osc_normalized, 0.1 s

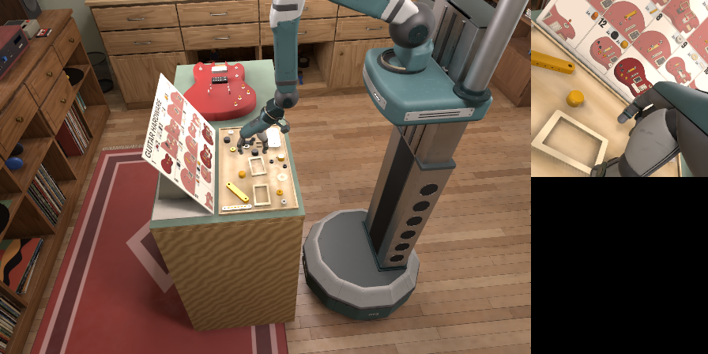R 504 -8 915, 1 0 -100, 100 -5 1, 43, tips 15 7 125, 15 87 126, 6 44 74. Base. Camera 518 905 1728, -4 -69 -72, -100 8 -2

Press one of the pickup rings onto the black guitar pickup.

[-0.018, 0.050, -0.007, -0.029, -0.004, 0.070, 0.10, 0.000, 0.000, 0.000, 0.000, 0.000, 0.000, 0.000, 0.000, 0.000, 0.000, 0.000, 0.000]
